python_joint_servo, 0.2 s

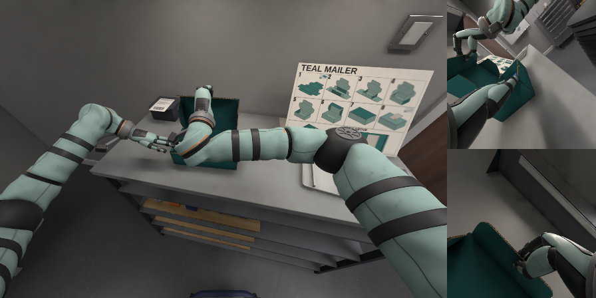R joints 100 24 -78 92 25 -119 134, 643 50 1053, 91 -11 -41, 40 -5 91, 0, tips 15 37 102, 18 47 106, 1 47 107. L joints 59 53 -22 75 137 -101 -33, 581 235 868, 2 -22 -97, -7 97 -22, 24, tips 47 -87 62, 23 -120 81, 4 -128 86. Torso joints 157. Base. Head 0 31. Camera 206 0 1271, 70 0 -71, 0 -100 0
right.servo_j([1.742, 0.417, -1.355, 1.609, 0.438, -2.081, 2.332])
right.gripper.move(0.000)
right.move_thumb(0.015, 0.037, 0.102)
right.move_index(0.018, 0.047, 0.106)
right.move_middle(0.001, 0.047, 0.107)
left.servo_j([1.022, 0.924, -0.386, 1.300, 2.393, -1.764, -0.581])
left.gripper.move(0.024)
left.move_thumb(0.047, -0.087, 0.062)
left.move_index(0.023, -0.120, 0.081)
left.move_middle(0.004, -0.128, 0.086)
torso.move(0.157)
base.move(0.000, 0.000, 0.000)
head.move(-0.001, 0.549)

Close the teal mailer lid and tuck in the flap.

right.servo_j([1.721, 0.410, -1.372, 1.607, 0.406, -2.090, 2.354])
right.move_thumb(0.017, 0.057, 0.091)
right.move_index(0.016, 0.028, 0.096)
right.move_middle(0.004, 0.033, 0.099)
left.servo_j([1.025, 0.923, -0.398, 1.294, 2.376, -1.773, -0.583])
left.gripper.move(0.010)
left.move_index(0.023, -0.111, 0.090)
left.move_middle(0.005, -0.121, 0.094)
torso.move(0.156)
head.move(-0.003, 0.549)
